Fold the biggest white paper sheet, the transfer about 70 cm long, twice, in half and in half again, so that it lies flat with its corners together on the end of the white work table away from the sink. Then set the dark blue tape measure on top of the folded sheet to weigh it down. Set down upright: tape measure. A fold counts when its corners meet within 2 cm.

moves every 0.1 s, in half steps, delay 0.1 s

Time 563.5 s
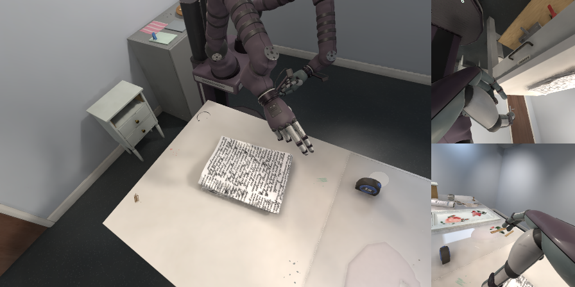C554 R553641349550581471503465407114t515475637i524610640m506609640r492532570l478532562e498564466 L563683452423477441538408487016t515481639i515435641m506465580r491468570l478468562e602601541

R616522476495514491500e552536458
R611532481497514490500e552540456
R606542487501514488500e548544454
R598548488504514484500e544548453
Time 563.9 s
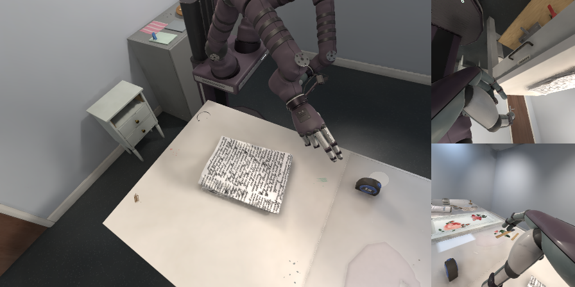C554 R574647344552578465494463407114t515475637i524610640m506609640r492532570l478532562e509570460 L563683452423477441538408487016t515481639i515435641m506465580r491468570l478468562e602601541

R588554491506516485500e540550451
R577560495508518483500e536552452
R567562498510518483500e530552453
R557564499512518481500e526552455
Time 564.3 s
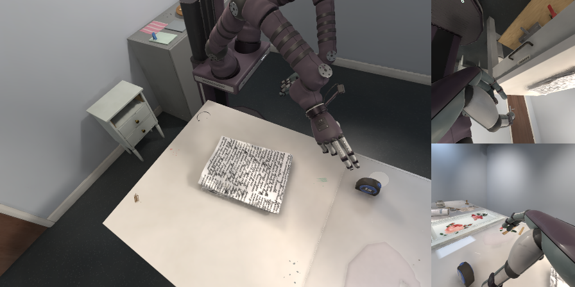C554 R590657342555575463481468407114t515475637i524610640m506609640r492532570l478532562e516578451 L563683452423477441538408487016t515481639i515435641m506465580r491468570l478468562e602601541

R548562500512518481500e520550454
R540558501514518482500e515550458
R532554500514518484500e511548459
R526550501514518486500e509546463
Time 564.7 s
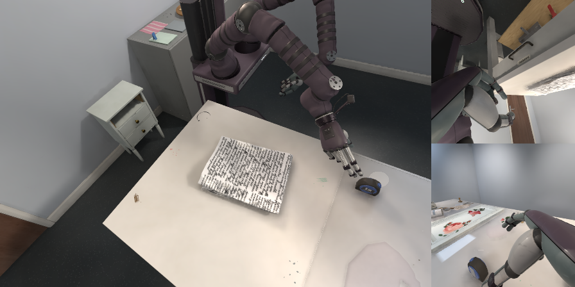C554 R599668341559572463468479408114t515475637i524610640m506609640r492532570l478532562e519587443 L563683452423477441538408487016t515481639i515435641m506465580r491468570l478468562e602601541

R520546500514516486500
R516540500512516485500e504540470
R510536499512514487500
R506530501511514489500e497534473
